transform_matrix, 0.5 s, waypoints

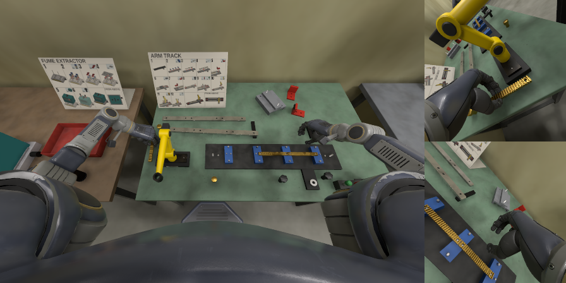R 441 -429 134, 0 0 -100, 97 26 0, 31, tips 15 24 124, 23 70 125, 6 70 125, -10 40 66, -21 39 60. L 454 312 43, 0 0 -100, 1 100 0, 11, tips 15 -32 124, 24 -58 125, 6 -58 125, -10 -40 59, -21 -40 53. Base. Head 0 62. Camera 97 0 746, 47 0 -88, 0 -100 0
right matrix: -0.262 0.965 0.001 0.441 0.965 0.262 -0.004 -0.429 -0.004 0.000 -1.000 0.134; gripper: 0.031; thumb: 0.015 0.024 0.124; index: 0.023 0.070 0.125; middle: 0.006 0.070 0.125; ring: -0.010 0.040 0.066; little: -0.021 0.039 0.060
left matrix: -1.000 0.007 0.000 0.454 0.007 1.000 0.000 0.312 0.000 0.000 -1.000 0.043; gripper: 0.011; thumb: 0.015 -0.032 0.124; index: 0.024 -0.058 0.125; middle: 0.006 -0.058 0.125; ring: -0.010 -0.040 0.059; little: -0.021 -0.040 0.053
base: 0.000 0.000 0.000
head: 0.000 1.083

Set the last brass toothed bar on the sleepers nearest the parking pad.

right matrix: -0.262 0.965 0.002 0.442 0.965 0.262 -0.004 -0.429 -0.004 0.001 -1.000 0.134; gripper: 0.032
left matrix: -0.998 -0.064 -0.002 0.455 -0.064 0.998 -0.005 0.333 0.003 -0.005 -1.000 0.073; gripper: 0.000; thumb: 0.016 -0.046 0.120; index: 0.023 -0.052 0.123; middle: 0.005 -0.052 0.122; ring: -0.011 -0.042 0.056; little: -0.021 -0.041 0.052
head: 0.001 1.081
